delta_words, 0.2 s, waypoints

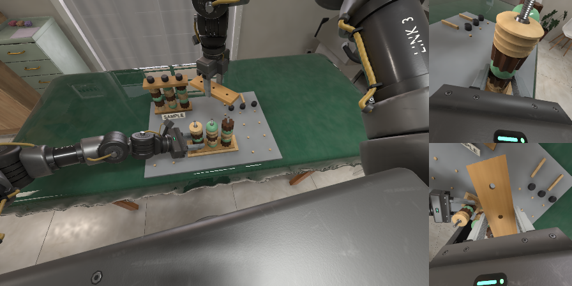R -3 373 472, 0 100 0, 60 0 80, 56. L -63 529 349, 83 41 37, 40 0 -92, 45. Camera 597, 0 84 54, 100 0 0

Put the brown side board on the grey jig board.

R down 2 away 22 cw 10 close 5 L down 4 tipaway 0 close 10
